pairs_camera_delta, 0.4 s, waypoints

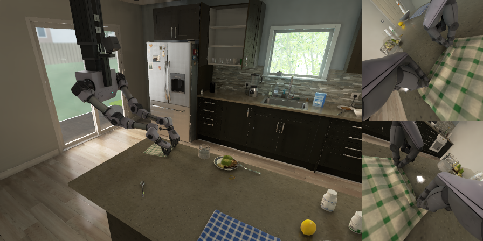R -122 268 1578, 0 92 39, 99 -7 15, 0, tips 15 40 125, 20 48 125, 5 50 127, -11 40 65, -27 38 59. L -69 221 1696, 0 93 36, -61 -29 74, 0, tips 15 -41 126, 21 -50 126, 5 -49 126, -11 -40 66, -27 -38 59. Base. Camera 852, 0 -93 -37

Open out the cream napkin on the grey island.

R: position x=-2 y=+2 z=+1 rotation rx=+0.0 ry=-0.1 rz=+0.1 thumb thumb_x=+4 thumb_y=+33 thumb_z=-16 index index_x=-1 index_y=-15 index_z=-7 middle middle_x=+0 middle_y=-17 middle_z=-10 ring ring_x=+0 ring_y=+0 ring_z=-5 little little_x=+0 little_y=+0 little_z=-3 | L: position x=-1 y=+2 z=+1 rotation rx=+0.0 ry=+0.0 rz=+0.1 thumb thumb_x=+4 thumb_y=-33 thumb_z=-16 index index_x=-1 index_y=+17 index_z=-8 middle middle_x=+0 middle_y=+17 middle_z=-10 ring ring_x=+0 ring_y=+0 ring_z=-3 little little_x=+0 little_y=+0 little_z=-3 | base forward=+0 left=+0 turn_left=+0.0
